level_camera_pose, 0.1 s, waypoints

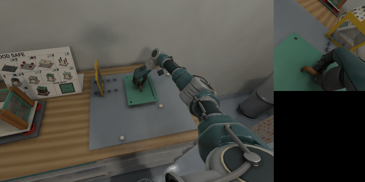R 20 633 549, 0 100 0, -98 0 -19, 6, tips 16 37 124, 23 58 125, 7 58 125, -10 43 56, -22 42 51. Base. Head -23 52. Camera 712, 0 79 62, 100 0 0
R505658387500600500402500481006t500500500i500500500m500500500r500500500l500500500 B500500500 E500500

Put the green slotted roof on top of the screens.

R505658387500600500402500482000t504531485i497485494m498485493r501499500 E501500
